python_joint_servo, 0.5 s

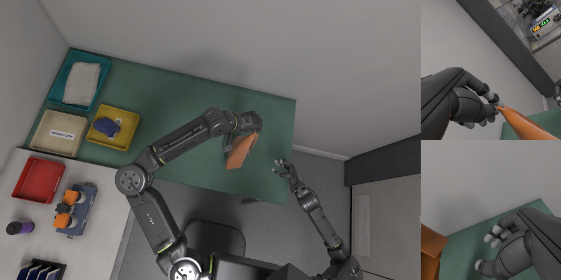R joints 16 48 -35 119 32 -25 94, 513 -95 193, 22 92 -34, 97 -23 1, 26, tips 12 20 104, 18 59 106, 3 59 106, -11 59 103, -23 61 92. L joints 103 48 -81 96 117 -49 -18, 551 80 438, 17 -35 -92, -40 83 -39, 0, tips 12 -43 103, 21 -45 106, 3 -36 104, -11 -38 102, -23 -40 91. Torso joints 759. Base. Camera 217 255 1213, 32 -4 -95, 21 -97 11
right.servo_j([0.286, 0.837, -0.617, 2.071, 0.563, -0.430, 1.646])
right.gripper.move(0.026)
right.move_thumb(0.012, 0.020, 0.104)
right.move_index(0.018, 0.059, 0.106)
right.move_middle(0.003, 0.059, 0.106)
right.move_ring(-0.011, 0.059, 0.103)
right.move_little(-0.023, 0.061, 0.092)
left.servo_j([1.793, 0.841, -1.416, 1.671, 2.040, -0.861, -0.318])
left.gripper.move(0.000)
left.move_thumb(0.012, -0.043, 0.103)
left.move_index(0.021, -0.045, 0.106)
left.move_middle(0.003, -0.036, 0.104)
left.move_ring(-0.011, -0.038, 0.102)
left.move_little(-0.023, -0.040, 0.091)
torso.move(0.759)
base.move(0.000, 0.000, 0.000)

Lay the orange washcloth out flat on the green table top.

right.servo_j([0.234, 0.688, -0.535, 2.075, 0.404, -0.537, 1.697])
right.move_thumb(0.012, 0.020, 0.105)
left.servo_j([1.869, 0.844, -1.507, 1.770, 1.822, -0.752, -0.007])
left.move_thumb(0.016, -0.059, 0.095)
left.move_index(0.016, -0.031, 0.101)
left.move_middle(0.004, -0.032, 0.102)
